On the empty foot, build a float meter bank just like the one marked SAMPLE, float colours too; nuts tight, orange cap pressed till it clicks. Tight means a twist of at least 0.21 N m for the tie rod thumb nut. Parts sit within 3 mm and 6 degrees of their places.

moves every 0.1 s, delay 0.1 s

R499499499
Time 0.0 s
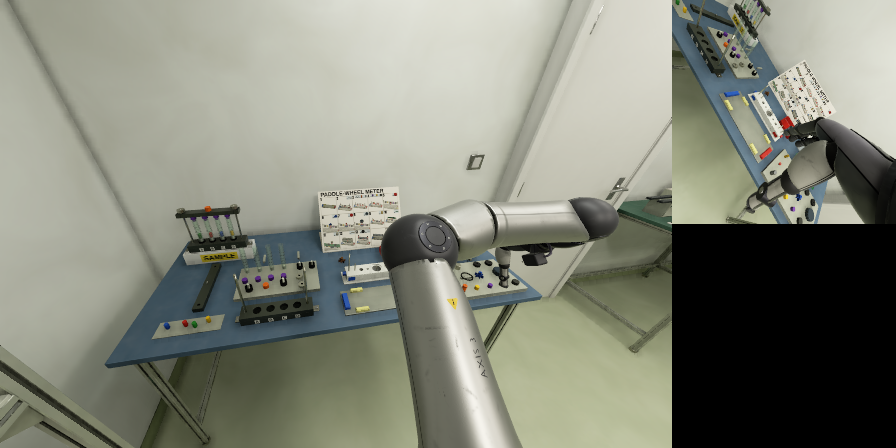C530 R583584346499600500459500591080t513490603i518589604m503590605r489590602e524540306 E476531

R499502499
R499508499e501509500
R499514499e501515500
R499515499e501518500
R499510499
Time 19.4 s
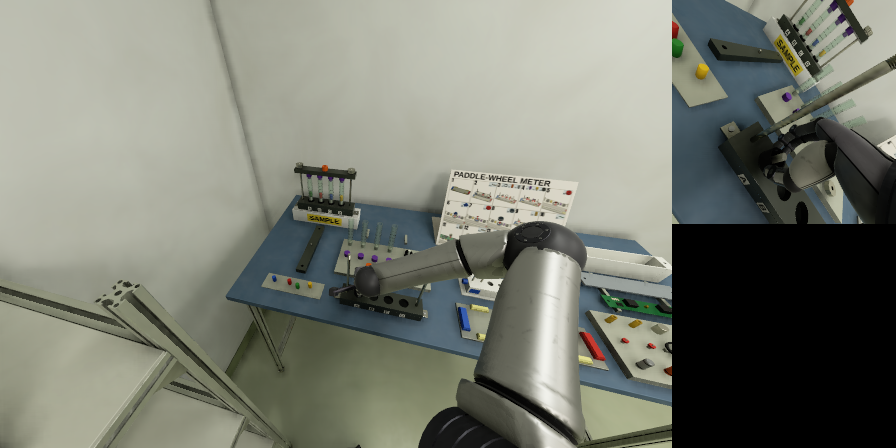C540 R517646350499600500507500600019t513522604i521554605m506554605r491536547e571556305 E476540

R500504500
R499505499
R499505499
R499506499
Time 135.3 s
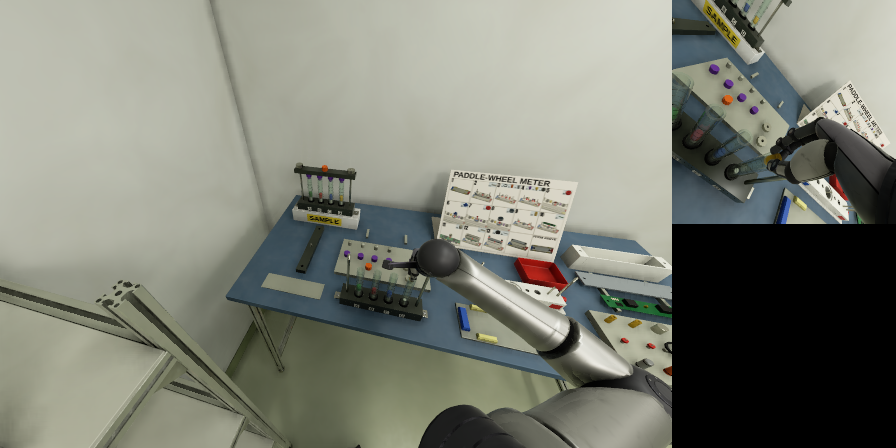C540 R550618342499600500532500595005t513530605i520547605m506550606r492536547e597591270 E476540

R499500500500501500500t500505499i500498500m500497499
Rt499500500i500499500m500499500
Rt500499500i500502500m500501500
R499499500500501500500t500498500i500503500m500503500
Rt500497500i500505500m500504500
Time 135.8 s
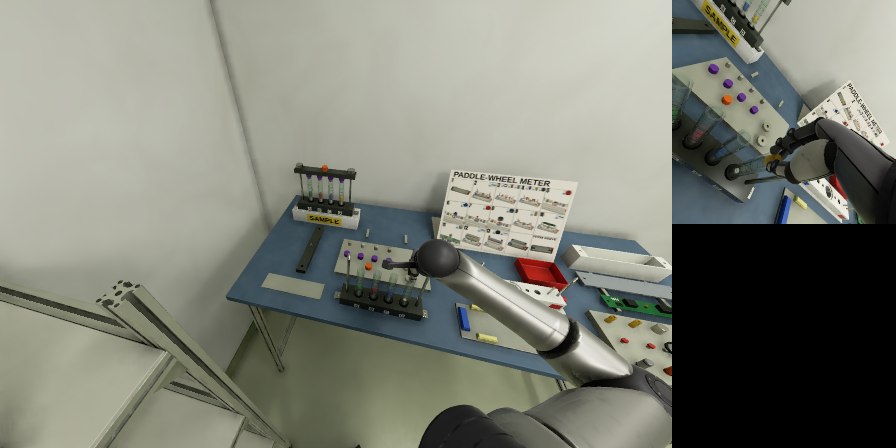C540 R550618342499600500533500594008t513528605i521548605m506551606r492536547e597591270 E476540

Rt500492499i500508499m500508499r500499502
Ri500507500m500505499r500499504
Ri499505500r500499505
Rt500498500r500499505
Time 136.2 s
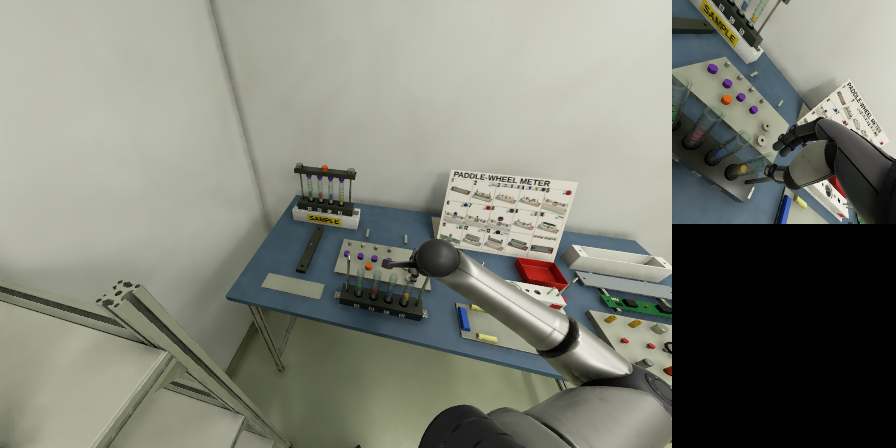C540 R550618342499600500534500594021t513522604i521555605m506557605r492535549e597591270 E476540

Rr500499504
R499496502500502500500
R498490507500506500500t500501500
R497487517500511500500t500495500i500506500m500506500r500500501
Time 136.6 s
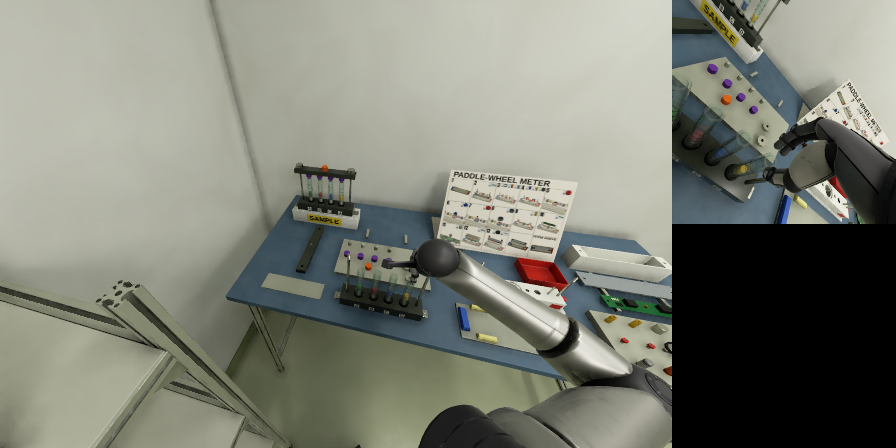C540 R550618342499600500535500594024t512520604i520557605m506558605r492534555e597590272 E476540

R497488529500517500500
R497495538500521500500
R496503542500524500500
R496511542501524500500
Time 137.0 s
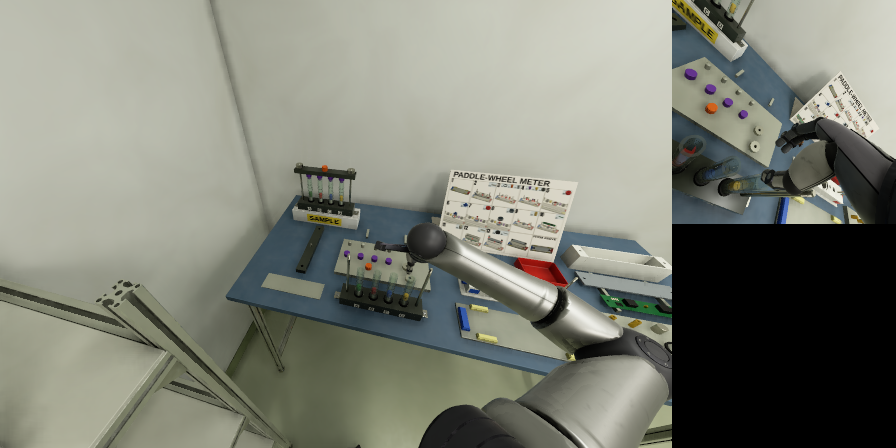C540 R549615351499600500552501586035t512516604i520563605m506564605r492534555e593574284 E476540

R496518540501524500500
R497524537501524500500
R497528534501524500500
R497531532500524500500
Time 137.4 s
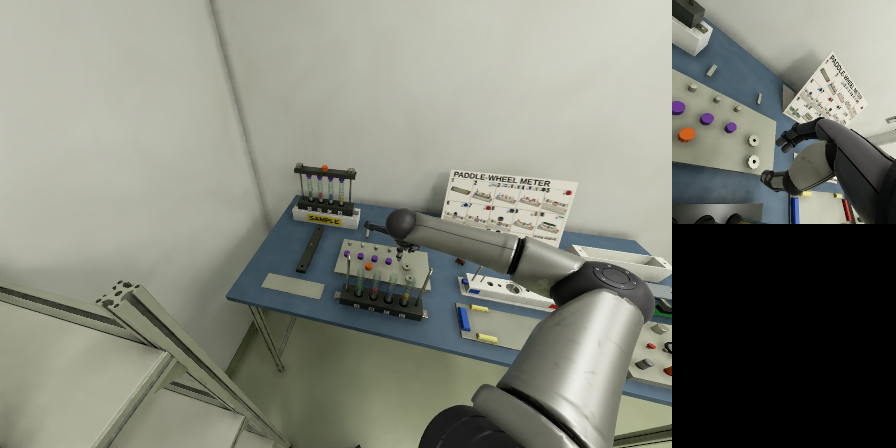C540 R548620363499600500571500570035t512516604i520563605m506564605r492534555e585562294 E476540

R497532531500524500500
R497532530501524499500
R497533529501524499500
R497532528501524500500
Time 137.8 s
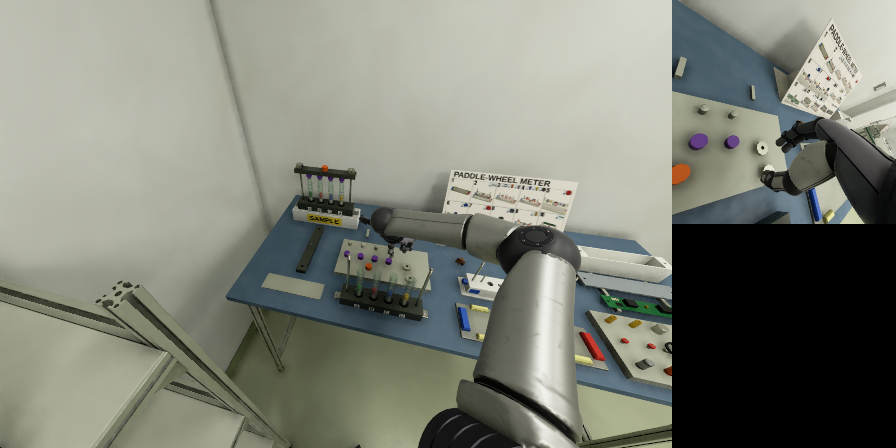C540 R548631374499600500588500548035t512516604i520563605m506564605r492534556e569559307 E476540

R497532527501523500500e453529525
R497531522501521500500e458535520
R498531514501518500500e464534515
R499525506501513500500
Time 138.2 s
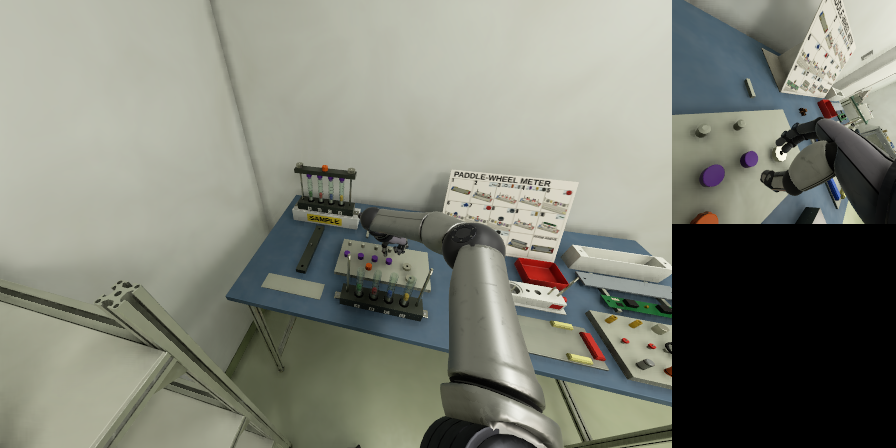C540 R547643384500600501598500520035t512516604i520563605m506564605r492534556e550569317 E476540

R499515501
hold
R500500499500501500500
hold
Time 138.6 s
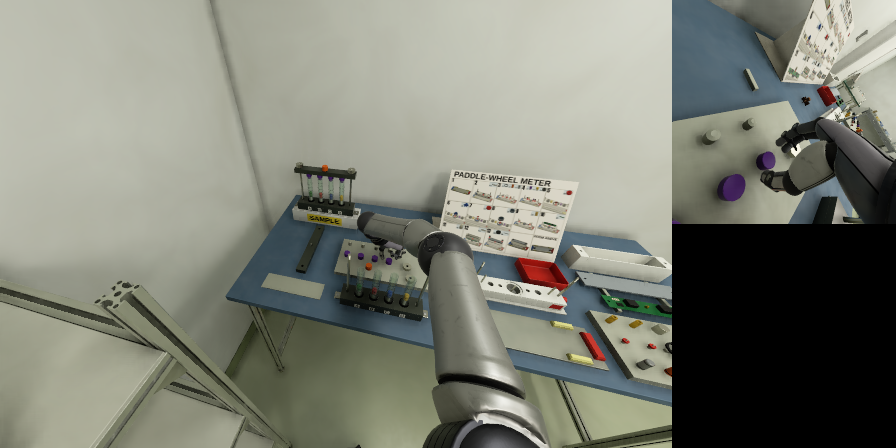C540 R546649385500600501599500511035t512516604i520563605m506564605r492534556e547573318 E476540

hold
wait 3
R500498498
hold
hold
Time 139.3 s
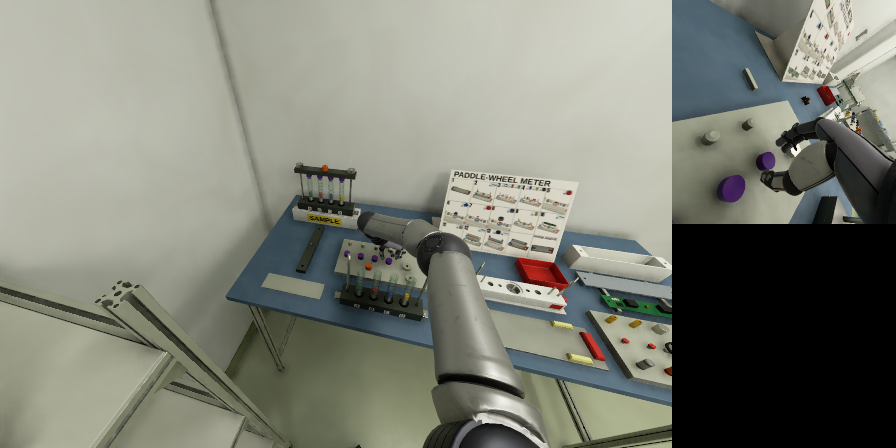C540 R546649385500600501599500511035t512516604i520563605m506564605r492534556e547573318 E476540

hold
R500503499
R500508499t500504500i500496500m500496500
R500512499t500505500m500495500
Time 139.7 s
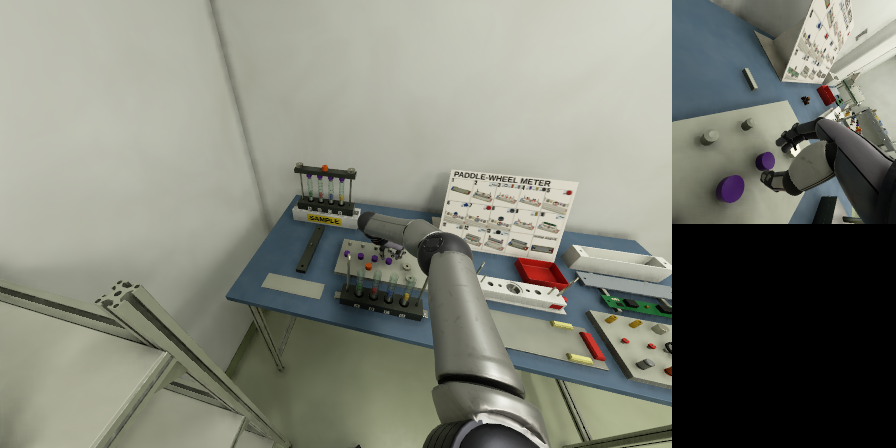C540 R547649385500600501599500511035t512516604i520563605m506564605r492534556e547573318 E476540

R500512499t500505500i500496500m500495500
R500508500t500504500i500496500m500495500
Rt500504500i500496500m500495500
Rt500504500i500496500m500495500
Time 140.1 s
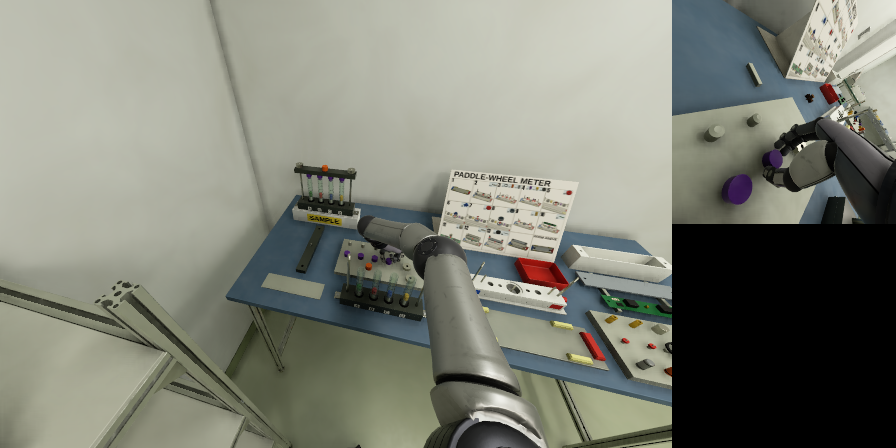C540 R547653385500600501599500511023t513521604i520558605m506557605r492534556e545576318 E476540

Rt500504500i500496500m500495500
Rt500499500i500496500m500499500
Ri500495500
Rt500504499i500499500m499497499
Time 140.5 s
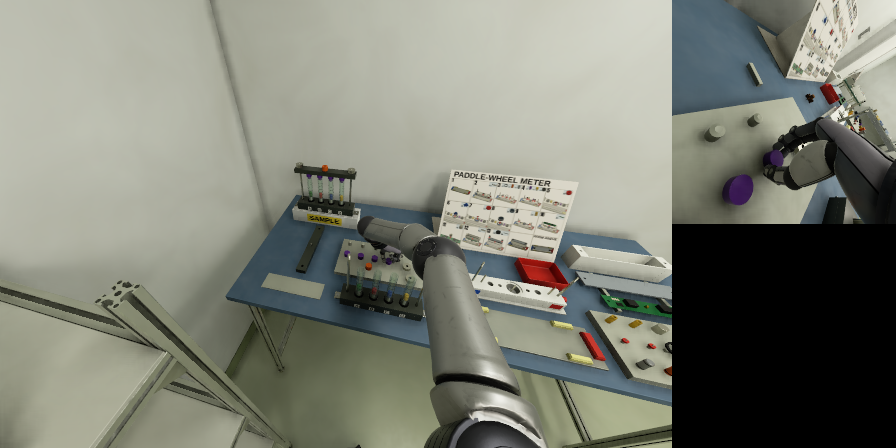C540 R547653385500600501599500511019t512521605i520553606m506554606r492534556e545576318 E476540

Rt501510498i500499499m499495498r500500498
Rt501508499i500500499m500497499
Ri500499499m500497499r500500497
R500492498500499500500i499497500m500496499
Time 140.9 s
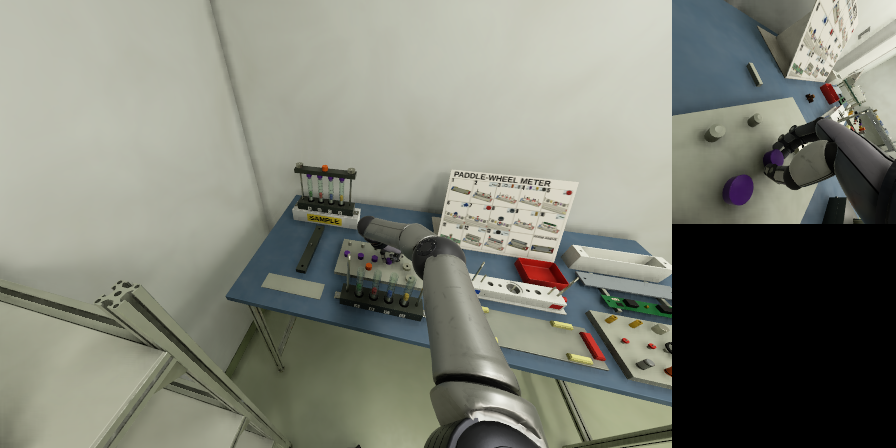C540 R547653385500600501599500511017t513524605i520554605m505553606r492534553e545576318 E476540

R500480497500496500500i499497499r500500498
R500468493501492500500t500506498r500500498
R500461486500486500500t500507498r500500498
R501459478500481500500m500496498e545466482
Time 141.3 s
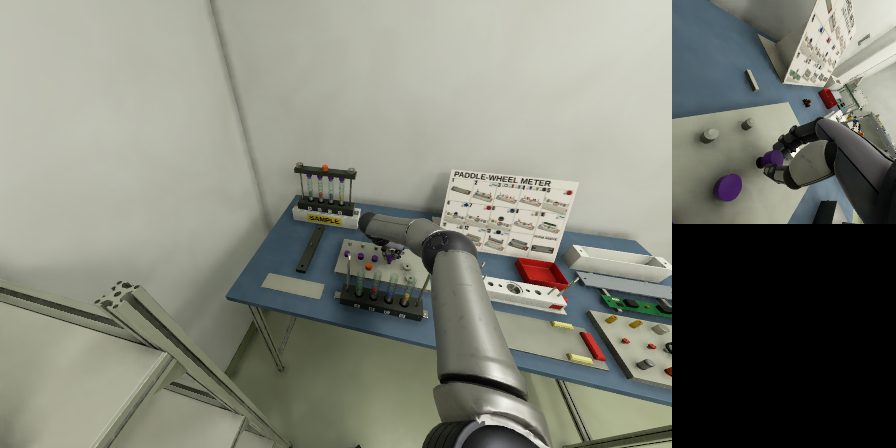C540 R547645384500600501598500518017t513524604i520554605m505553606r492534551e551568316 E476540

R502460472500478500500t500508498r500501498
R503461469500477500500t500509498i500496499m500495498
R503462467500477500500r500501498
R501463467500477500500
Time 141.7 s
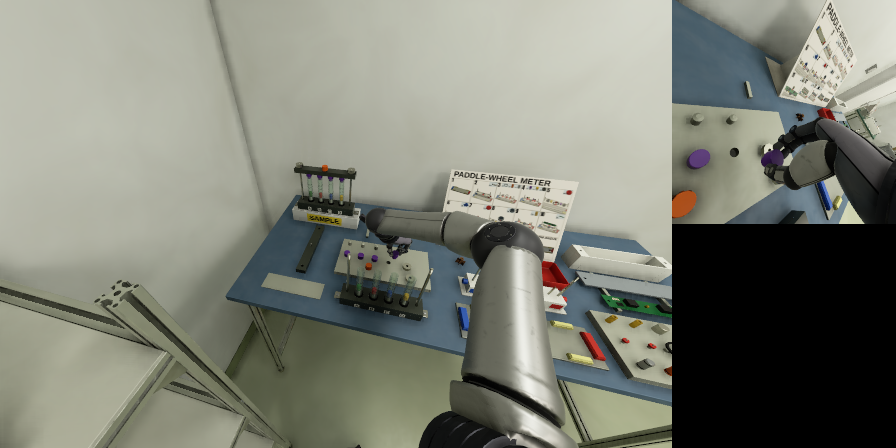C540 R548632375500600502590500543016t513524604i520553605m505553605r492535549e568559307 E476540

R501464467499477500500
R500464467499477500500r499501499
R501464468499477500500
R501464468500478500500
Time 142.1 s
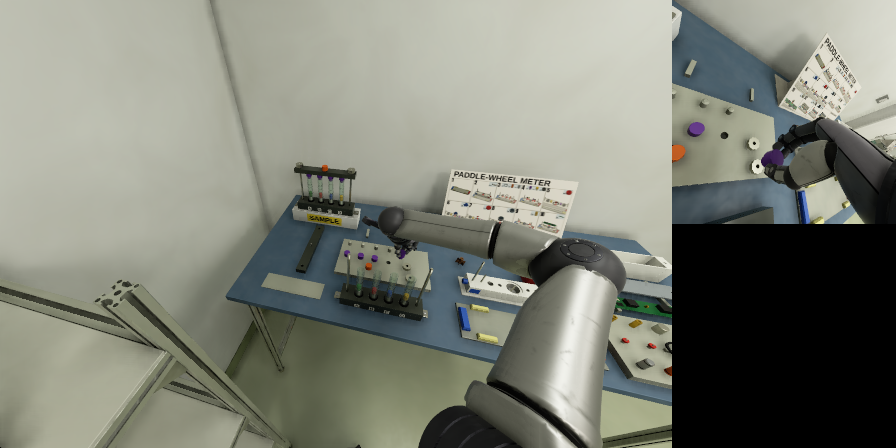C540 R549621365499600501578500563016t513524604i520553605m505553605r491536547e580558298 E476540

R501464468500478500500
R501466466500478500500
R501471463500477500500
R501481462500478499500e517551468
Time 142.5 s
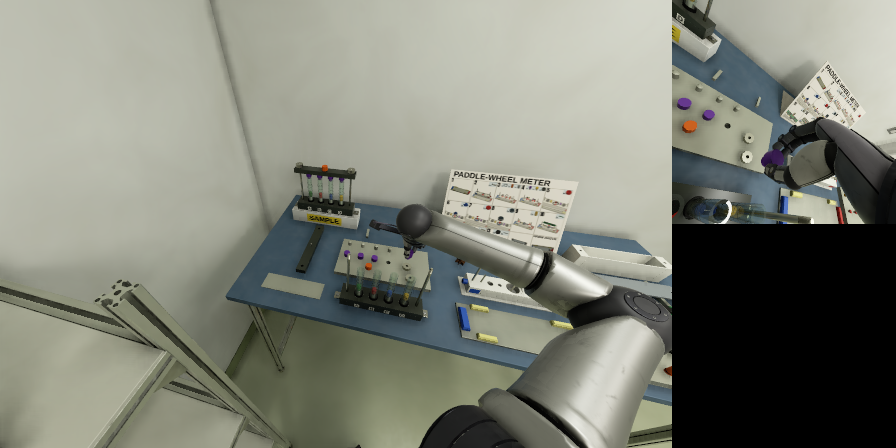C540 R550608353498600501556500583016t513524604i520553605m505553605r491536547e593574284 E476540

R501495463500480499500
R502508470499483499500
R501517480499486500500
R500519490499489500500
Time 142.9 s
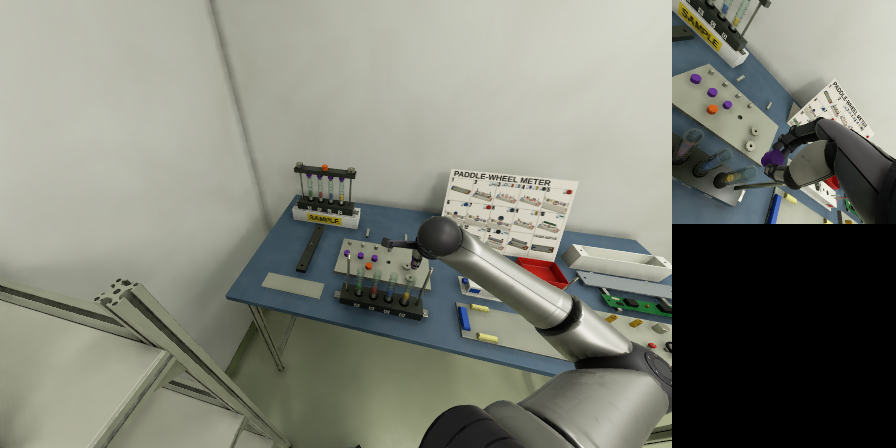C540 R551609343499600501537500593016t513524604i520553605m505553605r491536547e596588274 E476540

hold
R499506499
hold
hold
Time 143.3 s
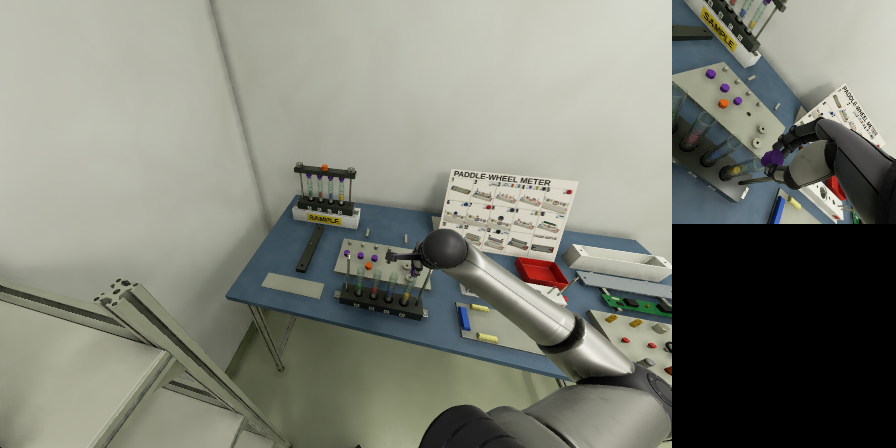C540 R551612342499600500532500595016t513524604i520553605m505553605r491536547e597591271 E476540

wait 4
R498500500
hold
hold
R499500500
hold
hold
hold
R499501499
R499502499
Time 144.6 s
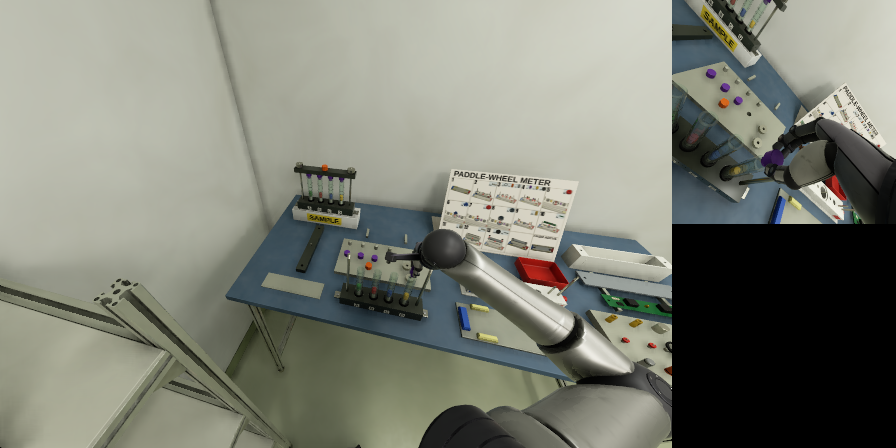C540 R550612342499600500532500595016t513524604i520553605m505553605r491536547e597590271 E476540

R499504499
R500505499
R500506499
R499506499
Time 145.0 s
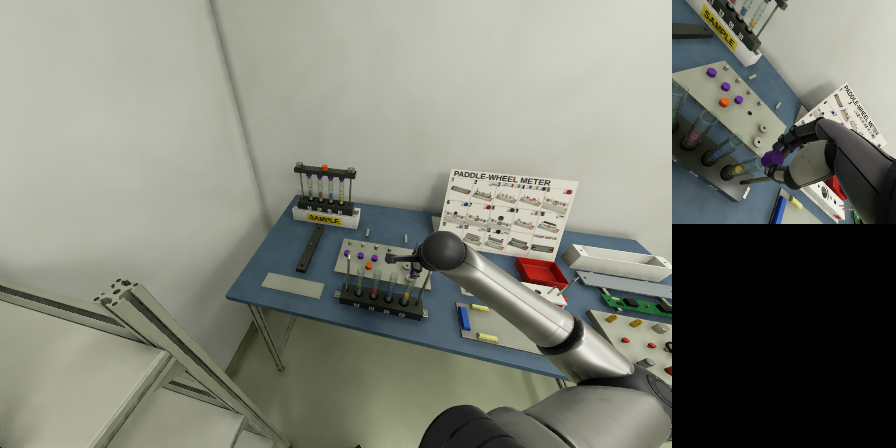C540 R551614342499600500532500595016t513524604i520553605m505553605r491536547e597591270 E476540

R499506500
R499506500t502509497i499497499
R499507500
R499506500
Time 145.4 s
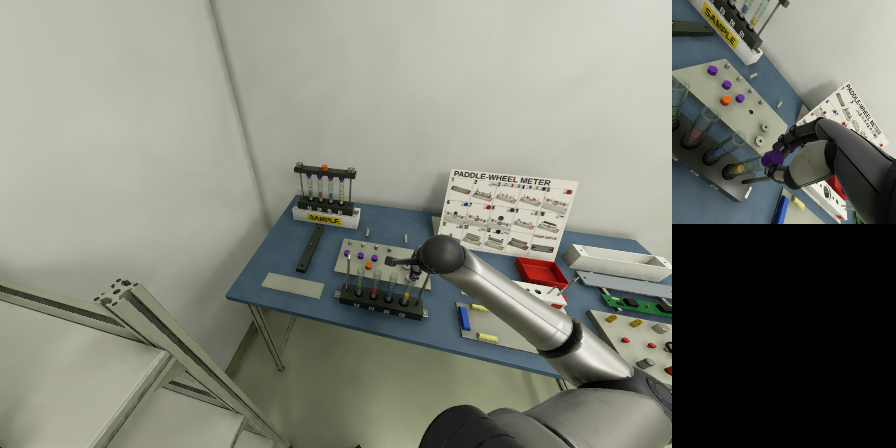C540 R551616342499600500532500595016t513524604i520553605m505553605r491536547e597592270 E476540

hold
Rt500508498i499496499
hold
hold
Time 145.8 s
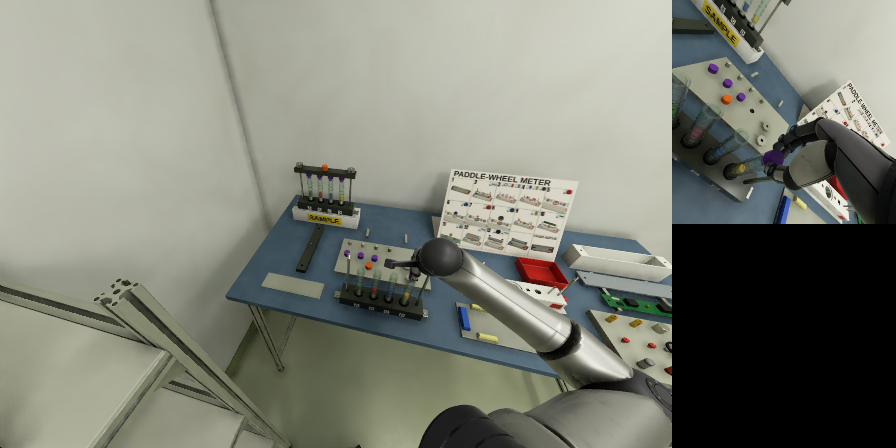C540 R551617342499600500532500595016t514524604i520554605m505553605r491536547e597592270 E476540

Rt500504499i500498500m500498499
R499499499500499500500t500501500i501500500m500501500
Rt500499500i500502500m500502500
Rt500497500i500503500m500503500
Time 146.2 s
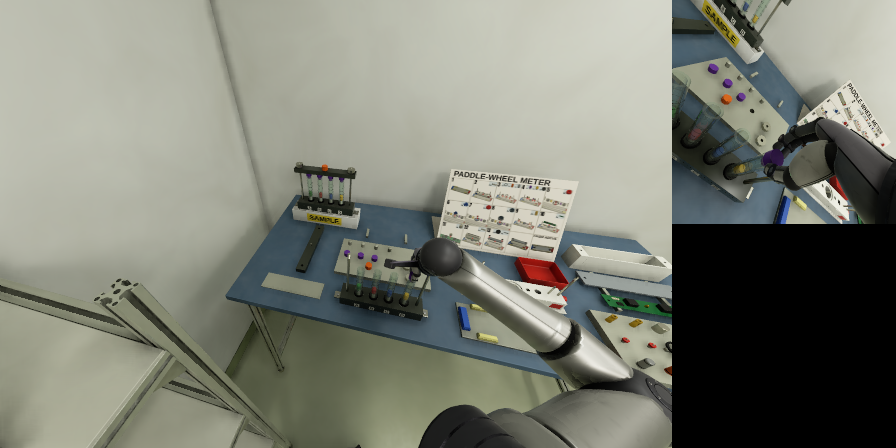C540 R551617342499600500532500595018t514524604i520554605m505554605r491536547e597592269 E476540

Rt500496500i499504500m500503500
Rt500494500i500505500m500507500r500499502
Ri500504500r500499504
Rt499497500i500503500r501498505
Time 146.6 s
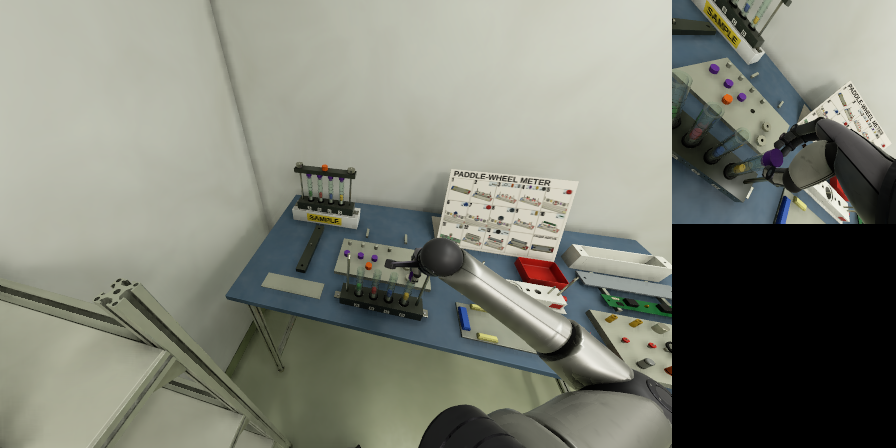C540 R551617342499600500531500595026t514520604i520559605m505558605r491536548e597592269 E476540

R499500500r501499505
Rr500499504
R498495501500501499500
R498486503500503499500
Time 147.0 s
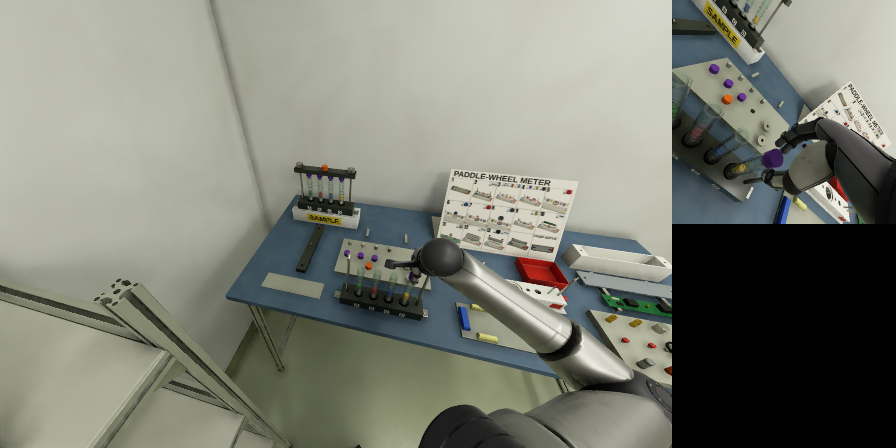C540 R551617342499600500531500595032t513517604i520562605m505562605r492534554e597592270 E476540

R495480512500506500500t500498500i500502500m500502500r500500501
R490481524501510500500
R485488537500514500500m500501500
R482497547500518500500
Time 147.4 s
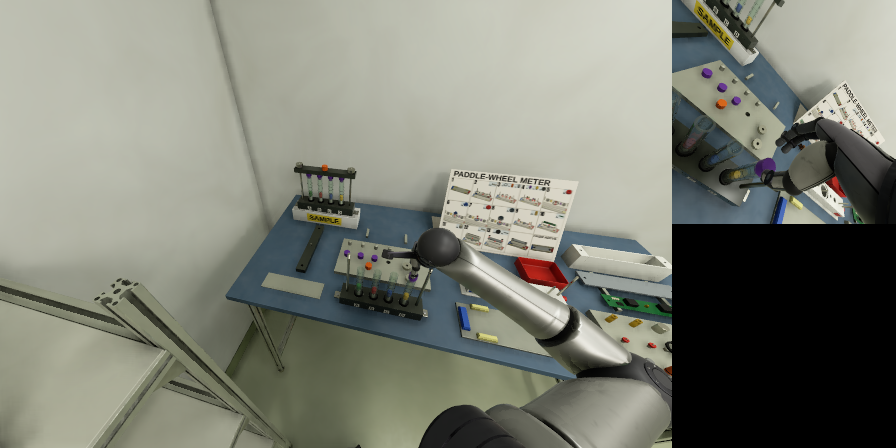C539 R549612347499600501538500592035t513515604i520563605m505564605r491533555e595582279 E476540

R481507552500520500500
R481518552501520500500
R481528550501521500500
R482537548501521500500
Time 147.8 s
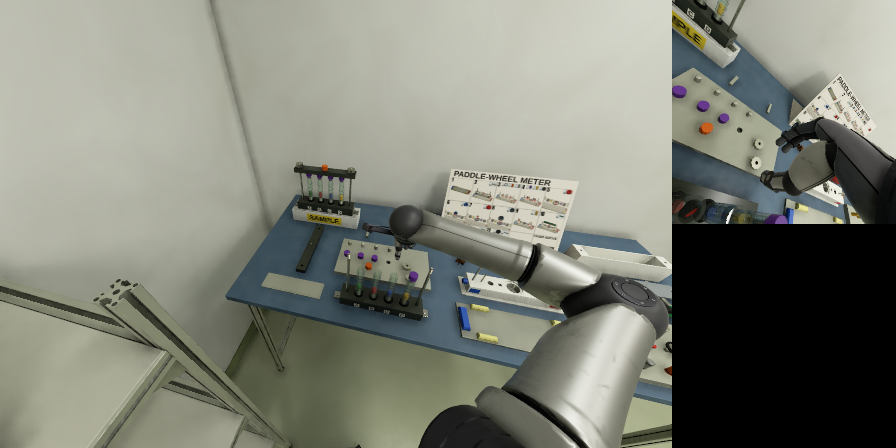C540 R543615363499600500558500581036t513515604i520564605m505564605r491533555e583560295 E476540

R483544547501522500500
R483549545501522500500
R484551541501522500500
R485552537501522500500
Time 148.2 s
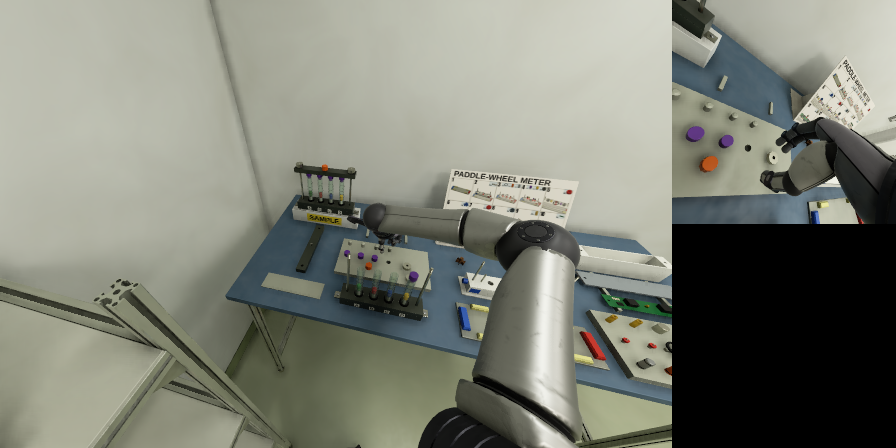C540 R538629379500600500577500564036t513515604i520564605m505564605r491533555e561558311 E476540

R488549528501519500500
R492543517501515501500
R496531507501510501500
R499517501
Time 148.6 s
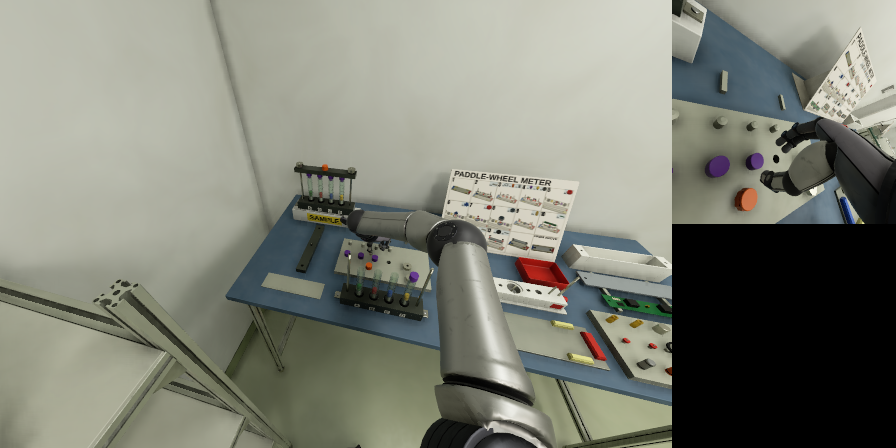C540 R534645388500600501589500546036t513515604i520564605m505564605r491533555e546568317 E476540

hold
hold
hold
hold
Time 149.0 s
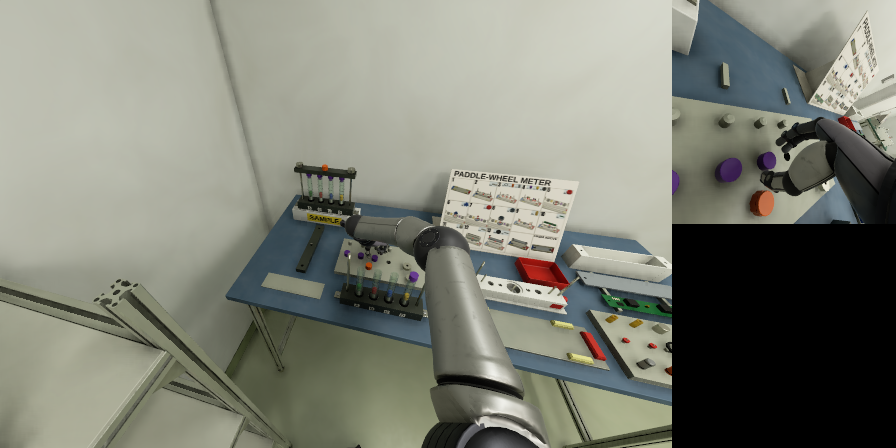C540 R534648388499600501590500544036t513515604i520564605m505564605r491533555e545570318 E476540

R500499499
R501498499
hold
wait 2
R500508499t500504500i500496500m500495500
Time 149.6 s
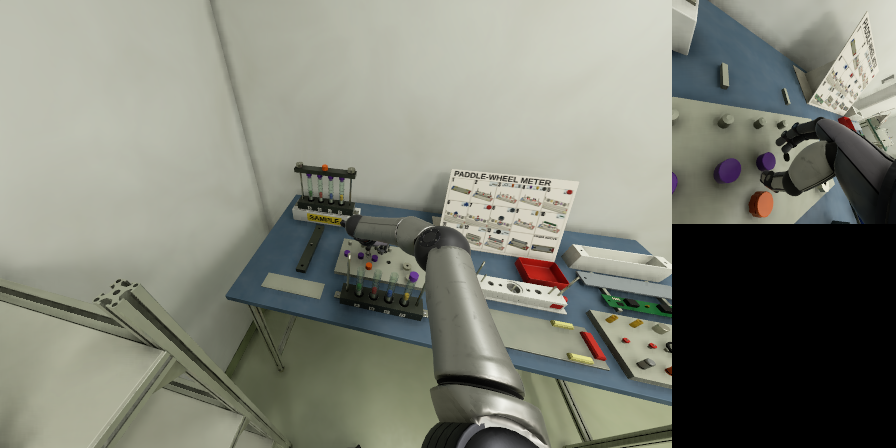C540 R534648388499600501590500544036t513515604i520564605m505564605r491533555e545569318 E476540

R500515499t500505500i500495500
R500516499m500494500
Rt500504500i500495500m500494500
Rt500503500i500495500m500494500
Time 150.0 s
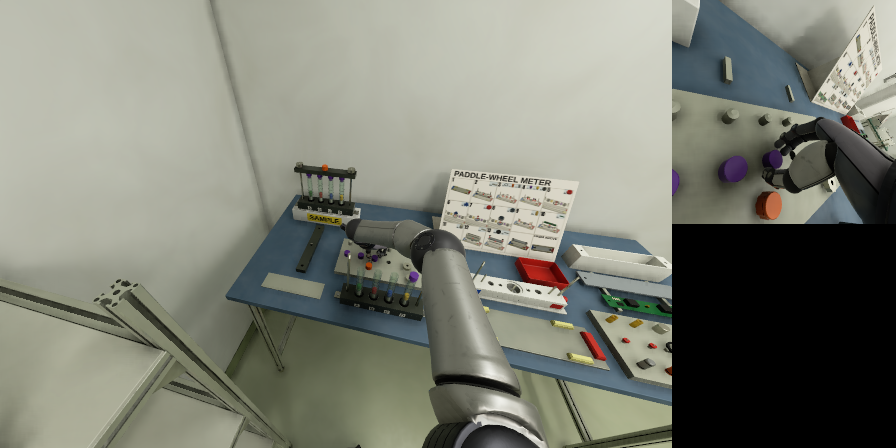C540 R534652388499600501590500544025t513520604i520558605m505557606r491533555e543572318 E476540

R500499498500500499500t500503500i500495500m500494500
Rt500504500i500495500m500494500
Rt500499500i500495500m500499499
Ri500495500m500500499
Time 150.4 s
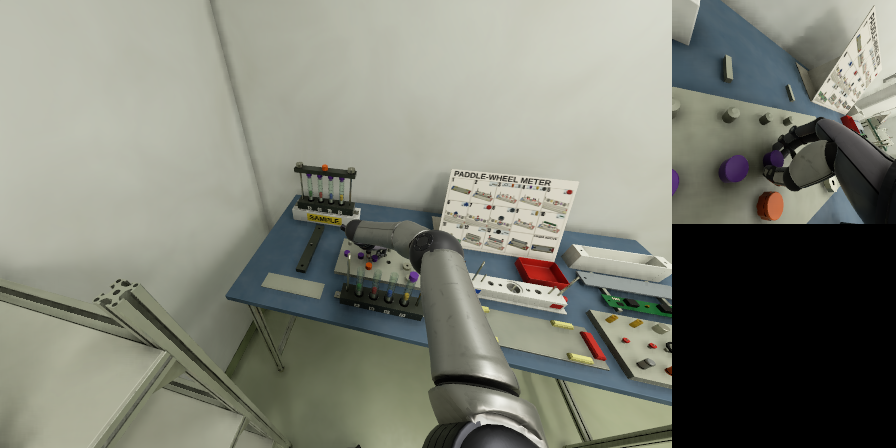C540 R534653388500600501590499544018t513521605i520552606m505552606r491533555e543572318 E476540

Rt500504500i500499500m500496499
Rt500509498i499499499m500494499r500501498
Rm500495499r500500497
Ri499498499
